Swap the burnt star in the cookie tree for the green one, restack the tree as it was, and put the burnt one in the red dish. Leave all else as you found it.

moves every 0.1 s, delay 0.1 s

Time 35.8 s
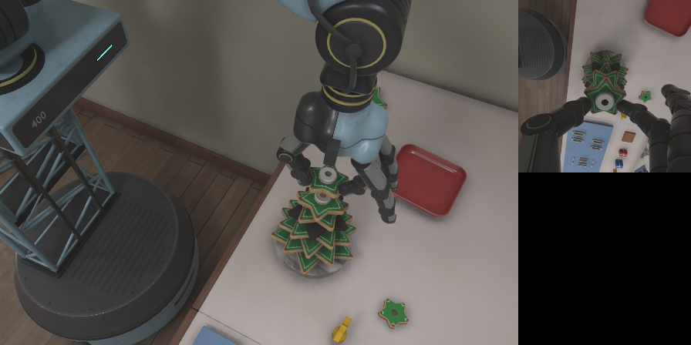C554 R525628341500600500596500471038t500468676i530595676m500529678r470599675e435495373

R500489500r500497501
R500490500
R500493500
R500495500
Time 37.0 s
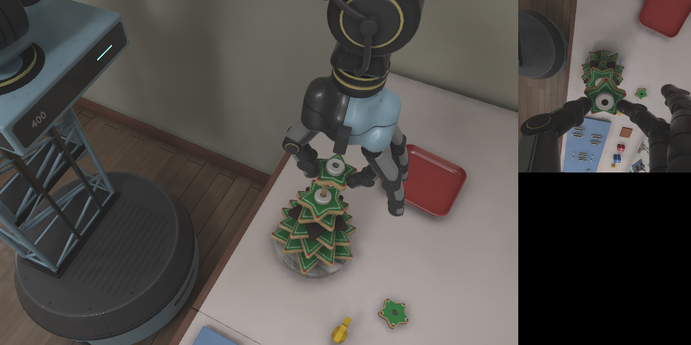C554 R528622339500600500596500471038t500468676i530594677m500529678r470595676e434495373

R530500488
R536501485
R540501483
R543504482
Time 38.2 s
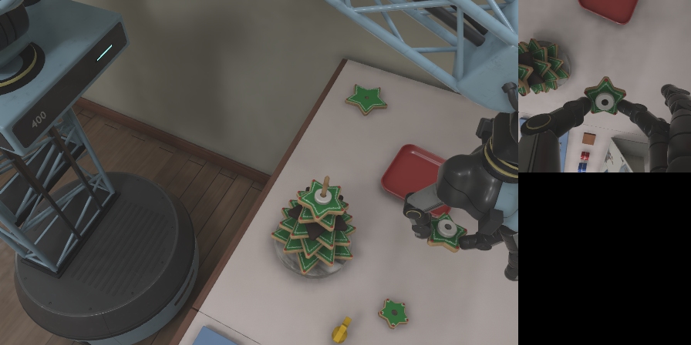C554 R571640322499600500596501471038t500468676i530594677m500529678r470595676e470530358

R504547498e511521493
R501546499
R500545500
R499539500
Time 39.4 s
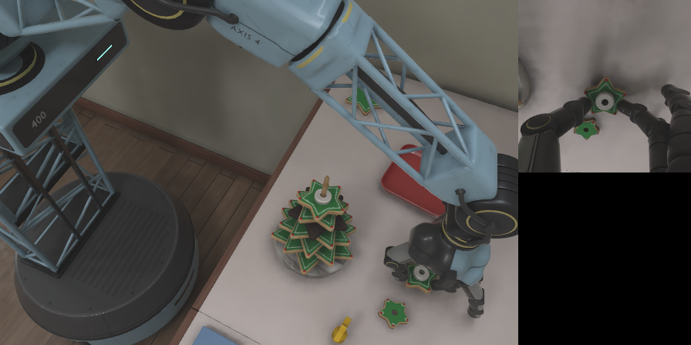C554 R573680322499600500596500471038t500468676i530594677m500529678r470595676e480550354

R500505500
R500503499
R500503499
R500502500
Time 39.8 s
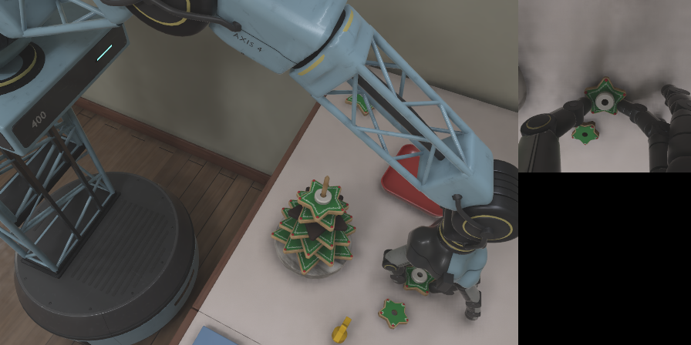C554 R573682321500600500596500471038t500468676i530594677m500529678r470595676e481551353

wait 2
Rt500505499m500492498
Rt500499500m500499500
Rm500501500
Rt500499500
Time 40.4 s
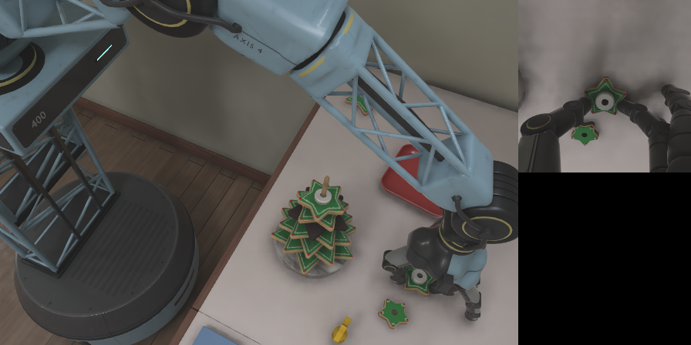C554 R573683321500600500596500471039t500467676i530594677m500530678r470595676e481551353

Rt500499500m500501500
Rm500501500
Rt500495500i500502499m500506500r500502499
Rt500491500i500516492m500509500r500515492
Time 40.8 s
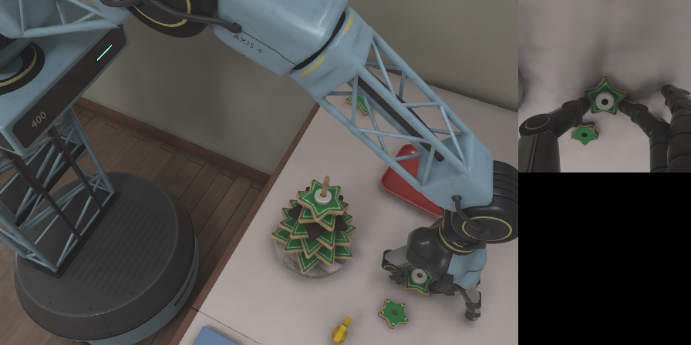C554 R573683321500600500596500471042t500466676i530594677m500531678r470595676e481551353

Rt500490500i500520489m500510500r500517491
Rt500492500i500516490m500508500r500516490
Ri500511492m500506501r500515489
Rt500499500i500512490m500502501r500514489
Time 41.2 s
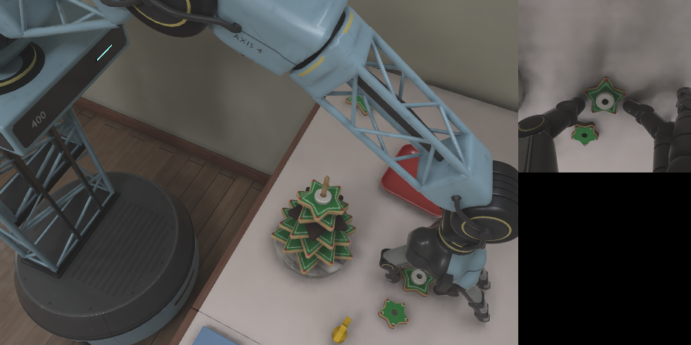C554 R573683321500600500596500471060t500457676i530614666m500540677r470613666e481551353

Rt500503500i500509493m500497500r500509493
Rt500508499i500499500m500490499r500498502
Rt500511498i500492506m500485497r500492506
Rt500510498m500486497
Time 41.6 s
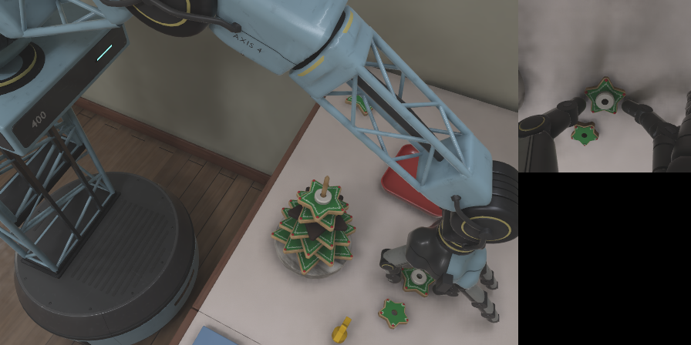C554 R573683321500600500596500471051t500460675i530620661m500535677r470621660e481551353

Rt500498501i500507495m500507502r500506495
Rt500494502m500512503r500508494
Rt500493501m500512502r500507494
Rt500496501r500502498
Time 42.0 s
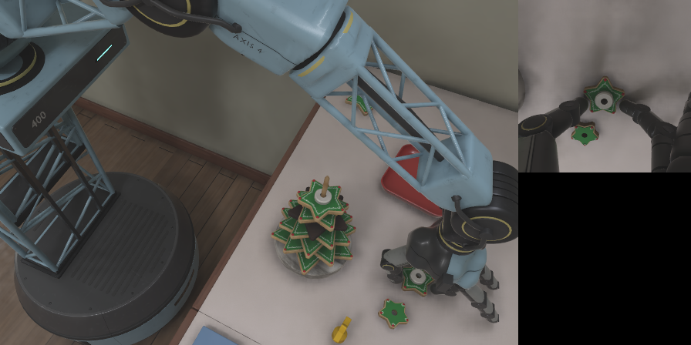C554 R573683321500600500596500471051t500461676i530624658m500535678r470623658e481551353

Rt500499500m500506501
R500498500
R500496499
R500493499i500502498m500501500
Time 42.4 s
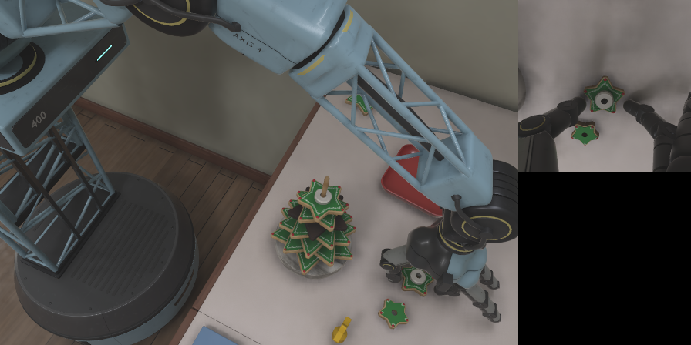C554 R573682321500600500596500471059t500459676i530623658m500541679r470624657e481551353

R500491500m500498500
R500486501m500497500
R500481501
R500474500
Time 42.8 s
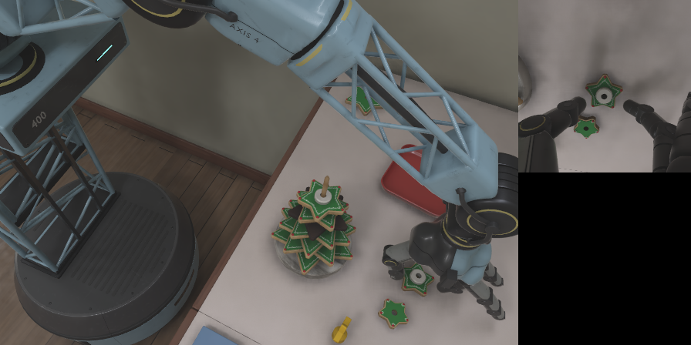C554 R573678321500600500596500471058t500459676i530623659m500540679r470624657e480549354

R500467499
R500460499
R500454499t500499500m500500499
R499451500
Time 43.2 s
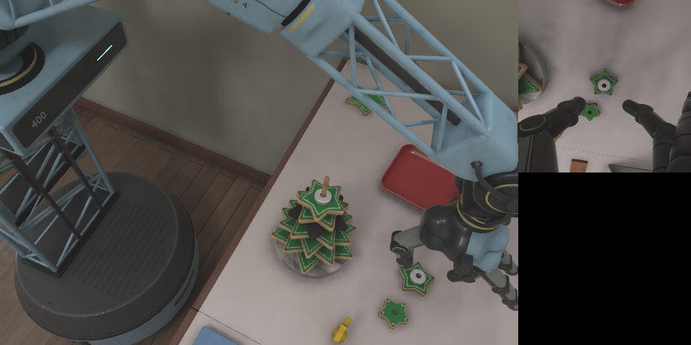C554 R573663321500600500596500471057t500459676i530623659m500539679r470624657e477542355

R498449501m500501500
R495449503
R491450506t500499500m500502500
R483453510
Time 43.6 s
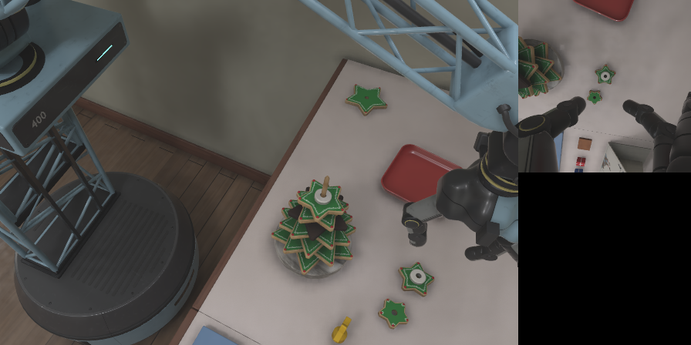C554 R572641322500600500596500471058t500458676i530623659m500540678r470624657e471531358

R476457513t500498500
R467466517m500501500
R461476521m500501500
R457487523m500501500
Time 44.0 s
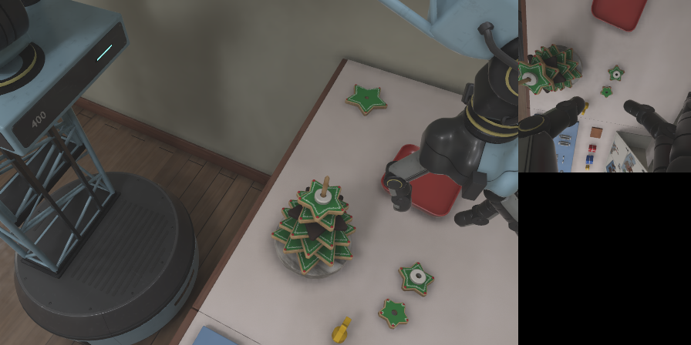C554 R560625328500600500596499471061t500457676i530623659m500541678r470624657e460516363

R455493524t500498500m500502500
R454497524e465470513
R454499524
R456506523
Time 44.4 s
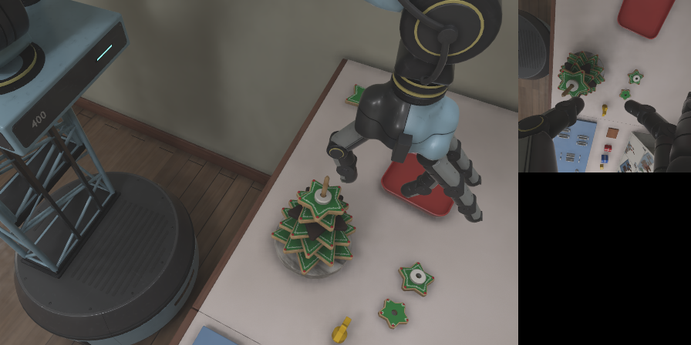C554 R541622338501600499596499471063t500456676i530623659m500542678r470624657e445502369

R462513521
R475523514
R487529506
R496529501
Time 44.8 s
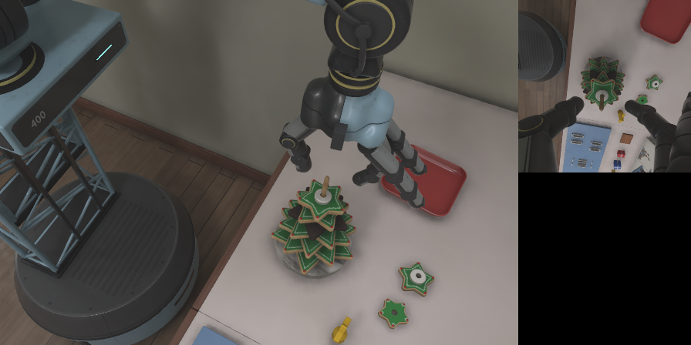C554 R527629345500600500596500471064t500455676i530623659m500543678r470624657e436495374

R499523500
R499516500
R500511500
R501505500
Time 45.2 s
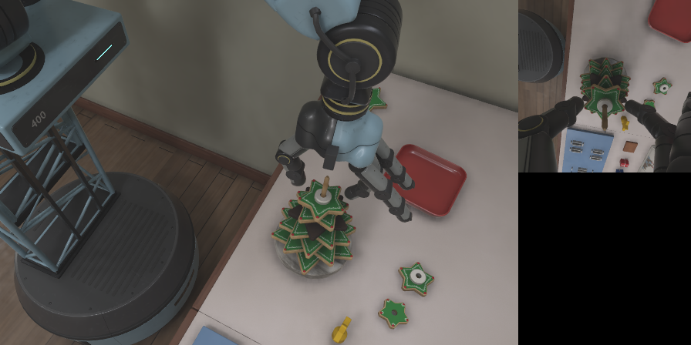C554 R527638345499600500596500471064t500455676i530623659m500543678r470624657e440498372

hold
hold
R499502500t500501500
R499504500i500502498m500499500
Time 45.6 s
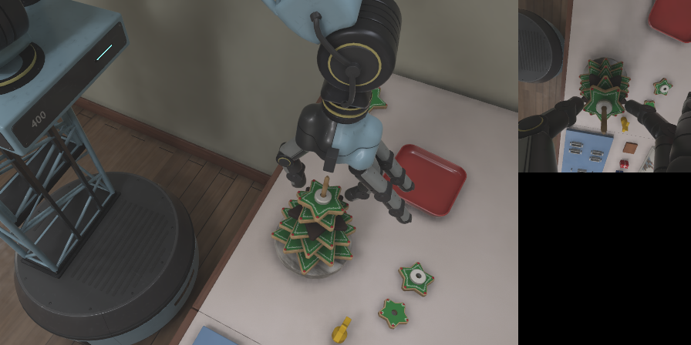C554 R527639345500600500596500471064t500455676i530623659m500543678r470624657e440498372

R500507500t500503500i500501499m500495500r500499501
R501508500t500501500i500502498m500499500r500501500
R500508501t500502500m500498500r500500501
R500506501t500501500i500504496m500501500r500499500
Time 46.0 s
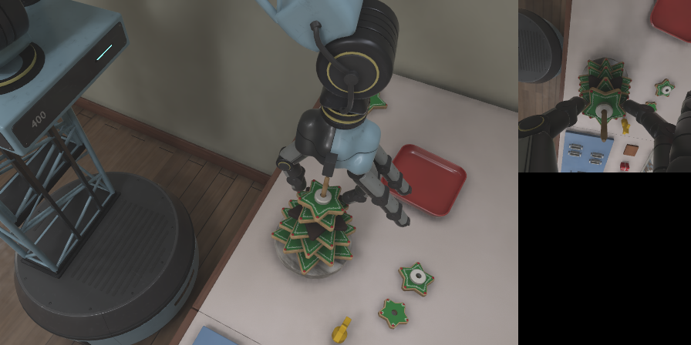C554 R527642345500600500596500471060t500457676i530622660m500540678r470625656e442499371

Rm500500501r500499500
Rm500500501r500501499
Rt500502500i500503497m500498500
Rt500505500m500495499
Rt500508500m500491499
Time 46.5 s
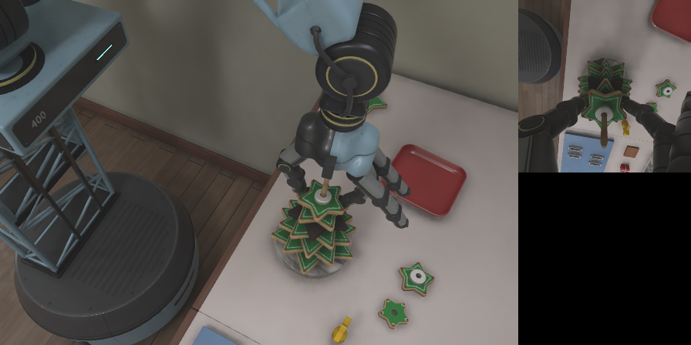C554 R527643346500600500596500471059t500457676i530622659m500540679r470625657e442500371

Rt500510500i500503497m500495500
Rt500505500m500495500
Rt500501499
Rt500503499i500501499m500490498r500496503
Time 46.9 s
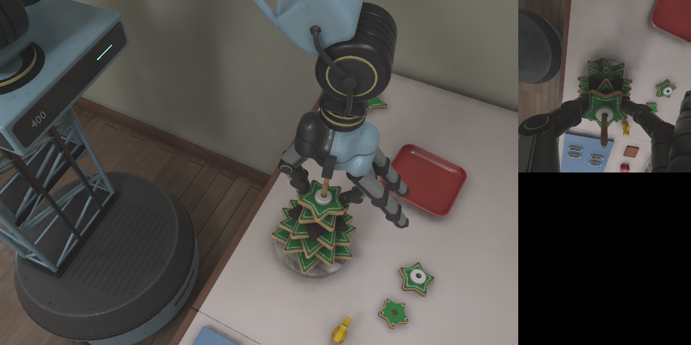C554 R527643346500600500596500471047t500465676i530621660m500535678r470625657e442500371

Rt500508498i500497502m500485496r500493506
Rt500510498i500494505m500485496r500492506
Rt500511497i500493505m500485496r500492506
Ri500495503r500492506
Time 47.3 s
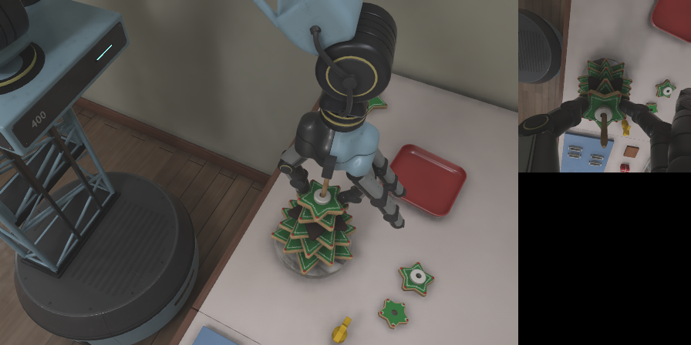C554 R527643346500600500596500471045t500464676i530615665m500532678r470619662e442500371

Ri500496503r500492505
Ri500493504r500492505
Rt500510498r500492505
R500497500i500497502r500492505
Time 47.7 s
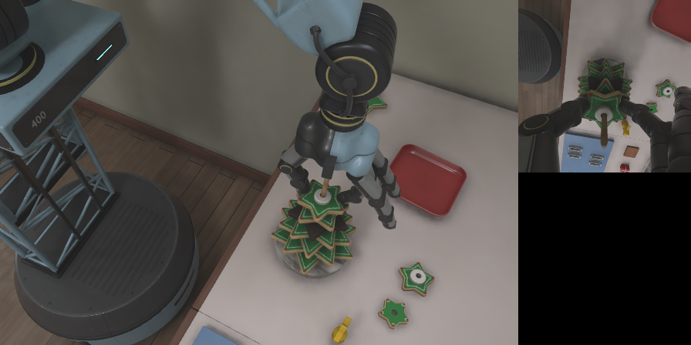C554 R527643346500600500596500471045t500464676i530609670m500533678r470609668e442500371

R500493500i500495502r500492504
R500489500r500492504
R500488500i500497502r500493503
R500487500i500495502
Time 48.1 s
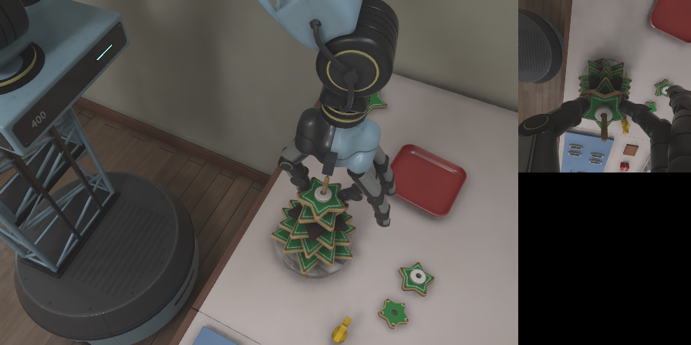C554 R527641346500600500596500471045t500464676i530601674m500533678r470599674e441499372

R499487500
R499487500i500498501r500499501
R500487500i500498501
R500487500
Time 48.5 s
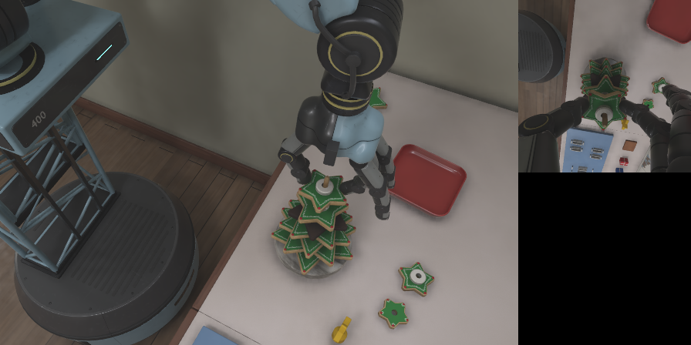C554 R527635346500600500596500471045t500464676i530596676m500533678r470595676e439497373

R500487500
R500487500
R500487500
R500488500
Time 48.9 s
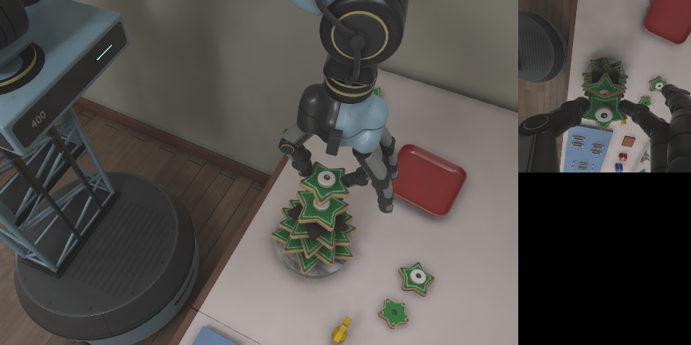C554 R527630346500600500596500471045t500464676i530595676m500533678r470594676e436495374

R501488499
R501487499
R502487500
R509490501
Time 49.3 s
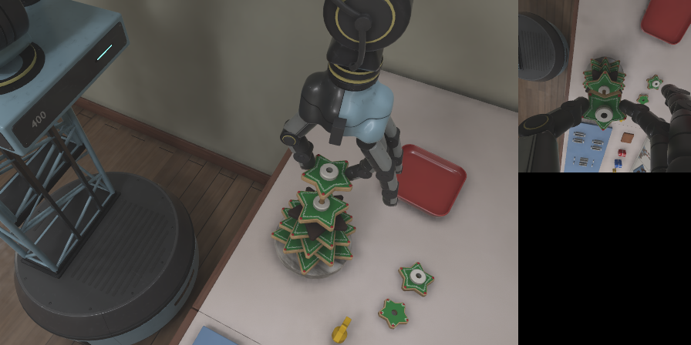C554 R527625346500600500596500471045t500464676i530595676m500533678r470594676e434494375

R518493501
R527497501
R534499501
R540500502
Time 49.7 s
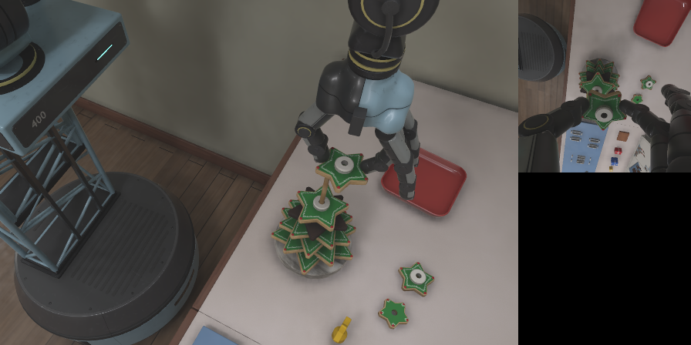C554 R534621346500600500596500471045t500464676i530595676m500533678r470594676e437496375

R545501503
R546503503
R545506503
R543513502
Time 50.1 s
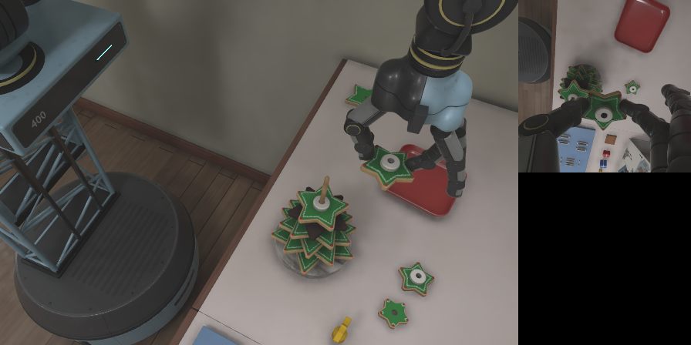C554 R552622347499600500596501471045t500464676i530595676m500533678r470594676e451505373

R540520503
R532530502
R524537502
R516542501
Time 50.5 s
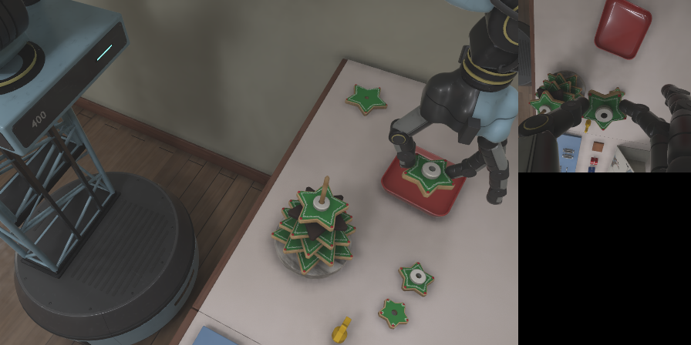C554 R569630348499600500596501471045t500464676i530595676m500532678r470594676e465517371

R510544500
R505546500
R502546500e512519493
R500546500
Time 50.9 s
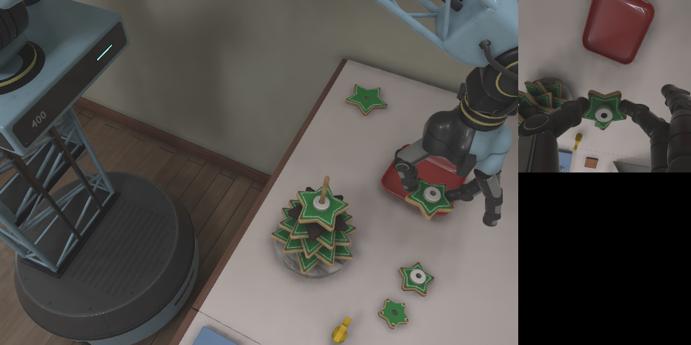C554 R574648349499600500596501471045t500464676i530595676m500532678r470594676e473528370

R499545500
R500540500
R500535500
R499528499
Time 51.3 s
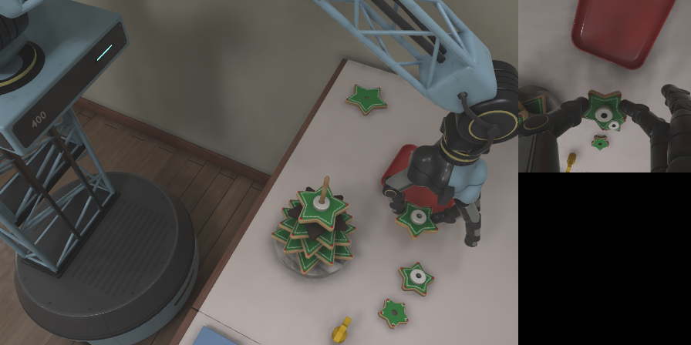C554 R574667349499600500596501471045t500464676i530595676m500532678r470594676e478536367

R499522500
R499516500
R499512500
R499510500
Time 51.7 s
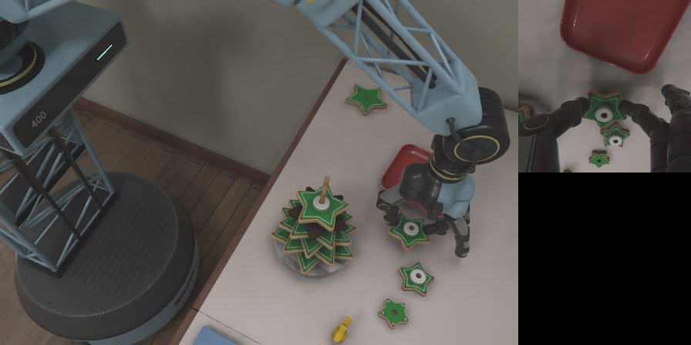C554 R574677349499600500596501471045t500464676i530595676m500532678r470594676e481541367

R500509500
R500508500
R500505500
R500503500
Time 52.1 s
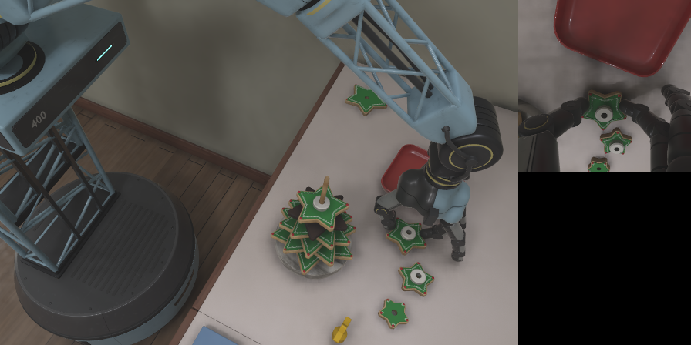C554 R574681349500600500596500471045t500464676i530595676m500532678r470594676e482544366

R500503500
hold
hold
Rt500508498m500489497
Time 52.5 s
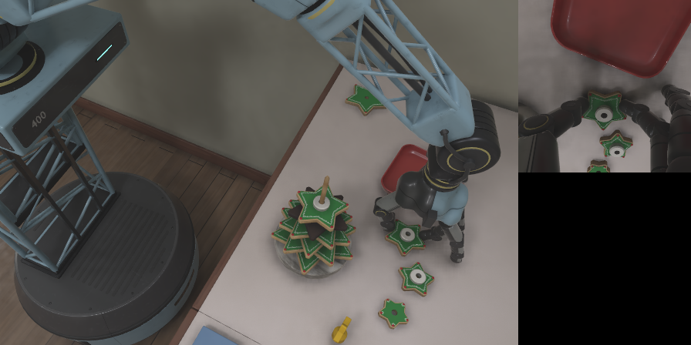C554 R574683349500600500596500471045t500464676i530595676m500532678r470594676e483544366

Rt500503499m500496499
Rt500499500m500501500
hold
Rt500499500m500501500
Rt500499500m500501500
Rt500497500m500503500
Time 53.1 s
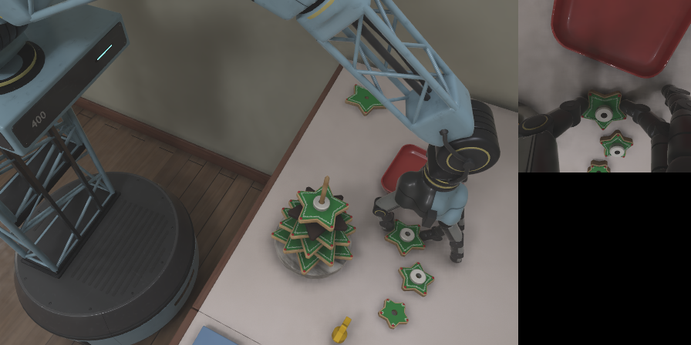C554 R574683349500600500596500471048t500463676i530595676m500534678r470594676e483544366

Rt500494500i500510495m500507500r500510495
Rt500493500i500517491m500508500r500517491
Rt500496500i500519489m500507500r500517490
Rt500499500i500515490m500505501r500516489
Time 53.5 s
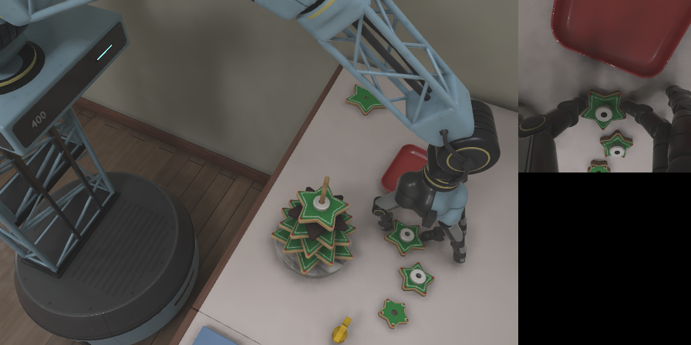C554 R574683349500600500596500471057t500458676i530604672m500539678r470603672e483544366

Ri500511492m500504501r500514489
Ri500508493m500503501r500511492
Ri500506495
Ri500505496m500501500r500503498
